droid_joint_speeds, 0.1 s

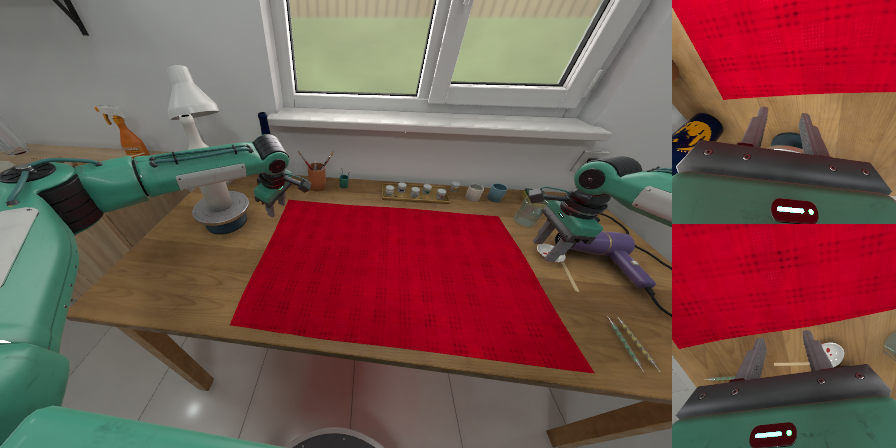R joints 99 62 -103 86 95 -85 -66, 621 -468 857, 0 0 -100, 100 -1 0, 50. L joints 94 41 -97 91 75 -84 -59, 695 268 860, 25 17 -95, -92 36 -18, 43. Torso joints 509. Camera 139 10 1307, 74 10 -66, 13 -99 0

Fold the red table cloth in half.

[0.00, 0.00, 0.00, 0.00, 0.00, 0.00, 0.00, 0.54, -0.05, 0.15, 0.12, 0.06, 0.41, -0.18, 0.39, 0.58, -0.002]
